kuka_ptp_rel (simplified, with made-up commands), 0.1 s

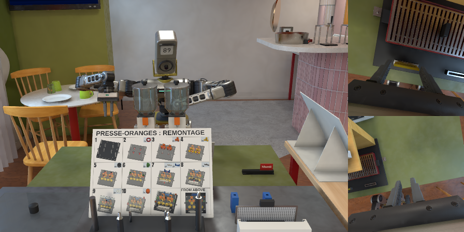R joints 129 75 -104 125 99 -93 49, 378 -300 221, 29 0 -96, 0 -100 0, 22. L joints 104 31 -110 127 76 -74 97, 370 85 56, 27 0 -96, -1 -100 0, 69. Torso joints 233. Base. Camera 2046 116 762, -95 -3 -31, -3 100 -2

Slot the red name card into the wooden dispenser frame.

R: PTP_REL {A1 -0.11, A2 -0.07, A3 -0.08, A4 0.11, A5 -0.13, A6 0.13, A7 0.14}
L: PTP_REL {A1 1.16, A2 4.57, A3 0.00, A4 1.95, A5 -0.71, A6 0.00, A7 -2.45}
L: GRIP(74.0)
SET_torso({t1 1.2})
